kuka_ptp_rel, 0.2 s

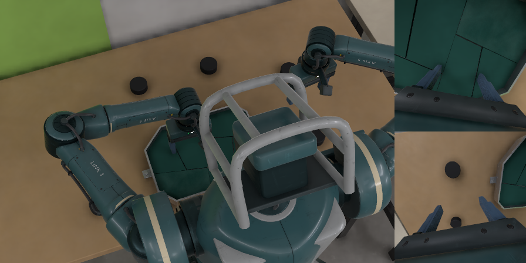R joints 102 69 -96 125 -83 92 -131, 362 -273 134, 0 1 -100, -12 99 1, 86. L joints 93 25 -105 113 -93 77 -94, 371 52 31, 0 0 -100, 3 100 0, 85. Torso joints 377. Base. Camera -300 235 1329, 47 -14 -87, -32 -95 -2

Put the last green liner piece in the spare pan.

L: PTP_REL {A1 0.20, A2 0.05, A3 0.17, A4 0.08, A5 0.26, A6 0.16, A7 -0.02}
L: GRIP(92.6)
